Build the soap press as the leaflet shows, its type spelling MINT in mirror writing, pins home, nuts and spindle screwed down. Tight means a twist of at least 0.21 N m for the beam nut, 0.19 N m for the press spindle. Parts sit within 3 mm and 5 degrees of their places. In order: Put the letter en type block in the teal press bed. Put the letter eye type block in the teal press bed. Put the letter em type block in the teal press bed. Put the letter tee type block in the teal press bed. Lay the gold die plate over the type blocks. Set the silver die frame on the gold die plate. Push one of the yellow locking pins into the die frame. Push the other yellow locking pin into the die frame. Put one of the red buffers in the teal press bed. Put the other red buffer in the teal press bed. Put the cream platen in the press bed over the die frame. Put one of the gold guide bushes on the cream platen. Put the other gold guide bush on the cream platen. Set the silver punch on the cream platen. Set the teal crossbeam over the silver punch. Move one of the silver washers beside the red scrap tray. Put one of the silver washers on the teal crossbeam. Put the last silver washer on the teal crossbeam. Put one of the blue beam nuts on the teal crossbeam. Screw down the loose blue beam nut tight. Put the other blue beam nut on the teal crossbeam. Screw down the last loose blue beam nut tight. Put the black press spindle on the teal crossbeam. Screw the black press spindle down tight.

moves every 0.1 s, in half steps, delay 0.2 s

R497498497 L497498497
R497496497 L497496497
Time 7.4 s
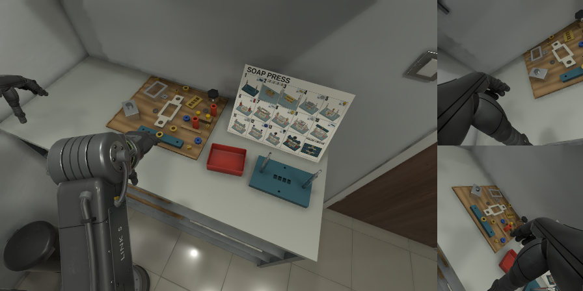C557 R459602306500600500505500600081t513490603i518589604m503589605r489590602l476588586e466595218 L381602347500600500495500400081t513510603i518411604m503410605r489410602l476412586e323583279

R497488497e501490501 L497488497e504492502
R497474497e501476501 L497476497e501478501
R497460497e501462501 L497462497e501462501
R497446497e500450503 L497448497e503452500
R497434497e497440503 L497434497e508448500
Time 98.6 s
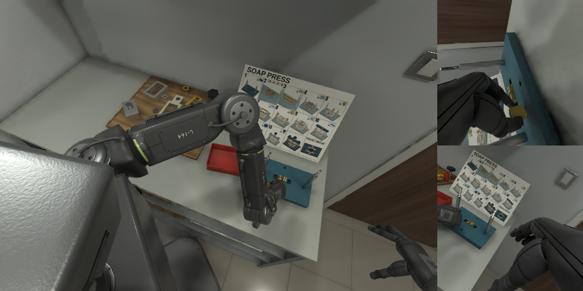C557 R593625261479596519532488594081t513490603i518589604m503590605r489590602l476588586e559610171 L555676321494568573400501491006t514475604i513449605m506463553r491464547l482464543e511586329

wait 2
L497502500503502500500e506500489
L496504498508502500500e516494465
L496506498510504499500
L497506500509502497500
L499506501
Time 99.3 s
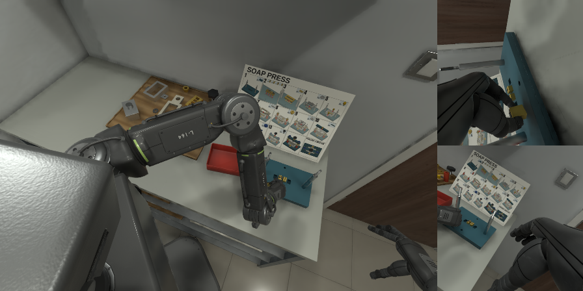C557 R593625261479596519532488594081t513490603i518589604m503590605r489590602l476588586e559610171 L555676321494567574400501491006t514475604i513449605m506463553r491464547l482464543e512586328

L499506501
L499506501
hold
L497502500
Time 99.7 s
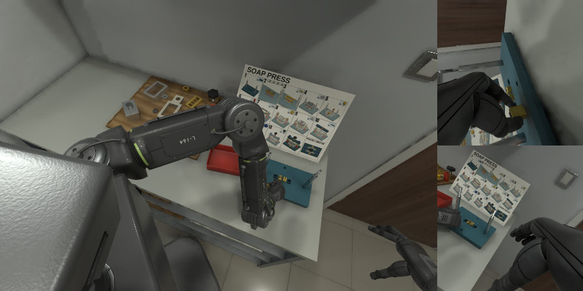C557 R593625261479596519532488594081t513490603i518589604m503590605r489590602l476588586e559610171 L555677321495564577400502492006t514475604i513449605m506463553r491464547l482464543e514586325

hold
L497502500
hold
hold
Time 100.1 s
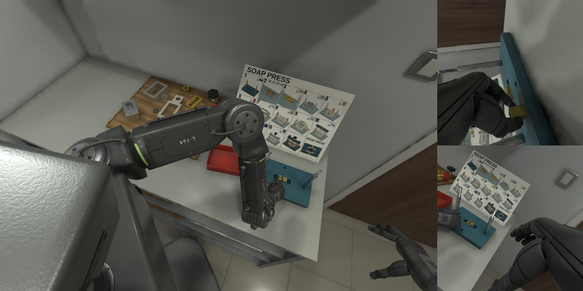C557 R593625261479596519532488594081t513490603i518589604m503590605r489590602l476588586e559610171 L555678321495564577400502492006t513475604i513449605m506463553r491464547l482464543e514587325

Lt501494498i501507498
L497500500t501500500i501500500
Lt500501500i500499500
Lt501501500i500498500
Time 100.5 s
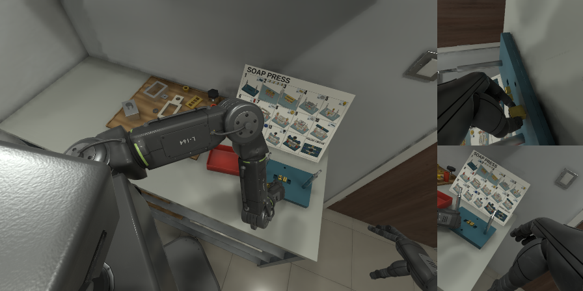C557 R593625261479596519532488594081t513490603i518589604m503590605r489590602l476588586e559610171 L555678321495564577400502492007t513475604i513449605m506463553r491464547l482464543e514587324

Lt500502500i499498500
Lt500503500i499498500
Lt500507500i500492499m500500503r500501503l500502502
Lt500505501i500493500m500501503l500501502
Lm500501506r500502506l501502504
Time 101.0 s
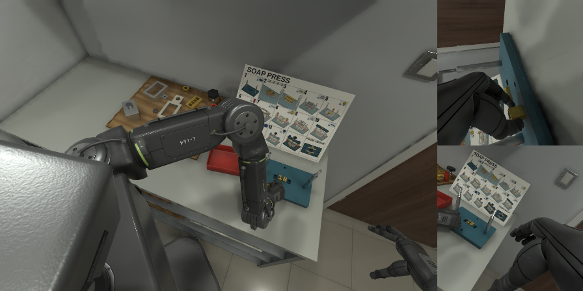C557 R593625261479596519532488594081t513490603i518589604m503590605r489590602l476588586e559610171 L555678321495564577400502492012t513479604i513446606m506463553r491464547l482465543e514587324

Lm500501506r500500503
L499498501m500500505r500500503l500500501
L499496501m500500503r500500502l500500501
L499496501497500500500l500500501
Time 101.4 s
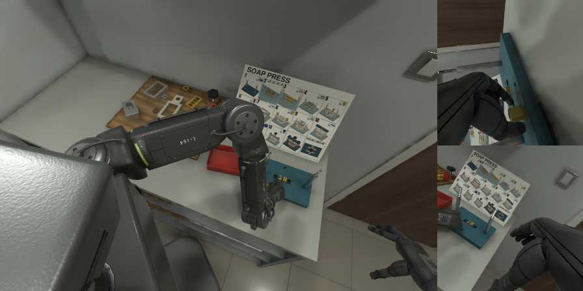C557 R593625261479596519532488594081t513490603i518589604m503590605r489590602l476588586e559610171 L555678321495564577400502492019t512483605i513439606m506464560r491465552l482467547e514587324

L497494503489500500500r500500502
L496494504477500499500l500500501
L494492506465500498500r500500501l500500501e467486561
L496492507458500496500r500501501l500500501e451496585
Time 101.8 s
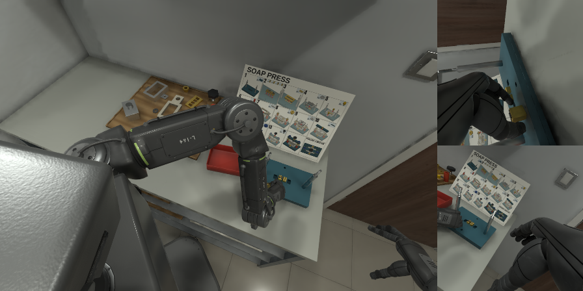C557 R593625261479596519532488594081t513490603i518589604m503590605r489590602l476588586e559610171 L555678321495566575400502492019t512483605i513439606m506464562r491466554l482467548e513587325

L496490510452500496500l501500501e435508603
L498490510449502496500e427516603
L498490510448502495500e417524604
L497492508448502495500l500500501e410538600
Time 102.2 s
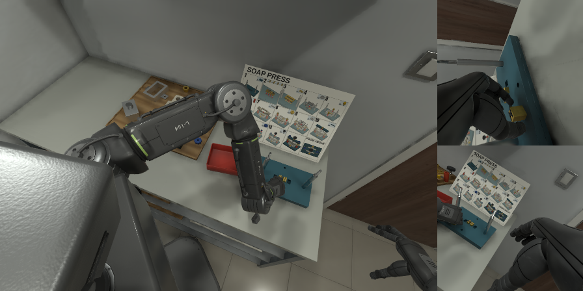C557 R593625261479596519532488594081t513490603i518589604m503590605r489590602l476588586e559610171 L555677321496581558400501492019t512483605i513439606m506464562r491466556l482467549e507585336

L497490511448500495500e406546590
L495492513448500495500e408546577
L495490513449502496500
L497492511452502496500
